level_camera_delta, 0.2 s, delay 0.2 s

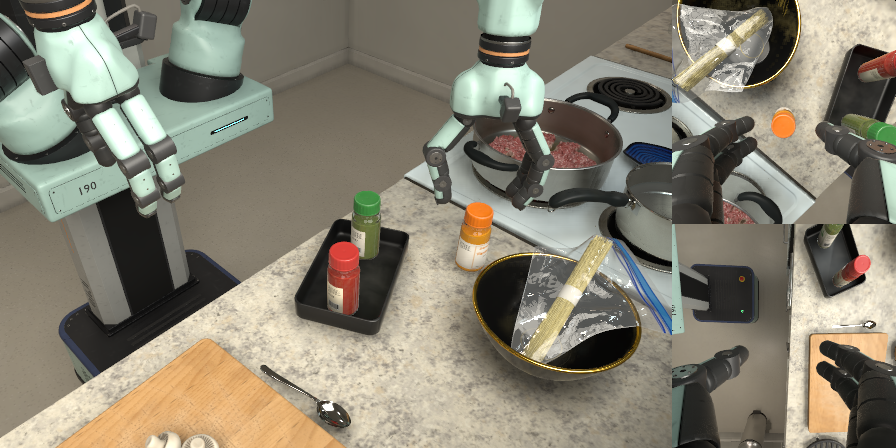R -228 362 540, 9 99 8, 70 -1 -71, 91, tips 0 -58 176, 15 56 178, -15 56 178. L 203 461 646, 0 99 -13, -100 0 -2, 79, tips 0 53 177, 15 -48 178, -15 -48 178. Camera 597, 0 63 78, 100 -1 0

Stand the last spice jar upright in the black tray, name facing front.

R419504469491500510501t500500500i500500500m500500500 L500500500500500500499t500498500i500499500m500499500
